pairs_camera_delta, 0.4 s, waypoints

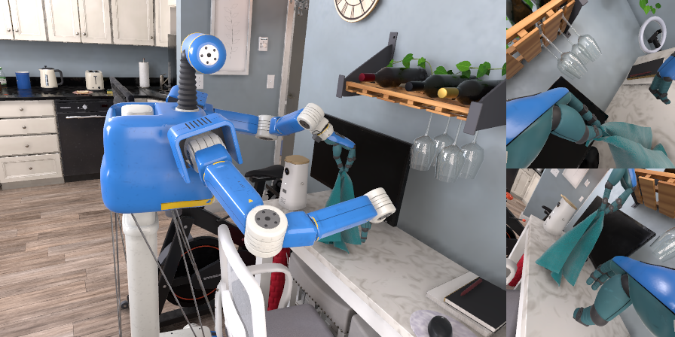R 353 201 1178, 1 83 55, 33 -53 78, 48, tips 15 15 124, 21 79 125, 4 78 125. L 322 -3 1306, 13 92 36, -99 14 0, 0, tips 15 -37 125, 21 -50 125, 5 -51 126. Base. Camera 1654, 6 -94 -35

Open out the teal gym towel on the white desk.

R: position x=+13 y=-23 z=-26 rotation rx=+3.9 ry=+0.7 rz=-1.5 grip=-1 thumb thumb_x=+0 thumb_y=+0 thumb_z=+0 index index_x=+0 index_y=+0 index_z=+0 middle middle_x=+0 middle_y=+0 middle_z=+0 | L: position x=-10 y=-71 z=-19 rotation rx=+0.1 ry=-1.2 rz=-3.0 thumb thumb_x=+4 thumb_y=-33 thumb_z=-16 index index_x=-2 index_y=+21 index_z=-11 middle middle_x=+0 middle_y=+12 middle_z=-7 | base forward=+0 left=+0 turn_left=+0.0
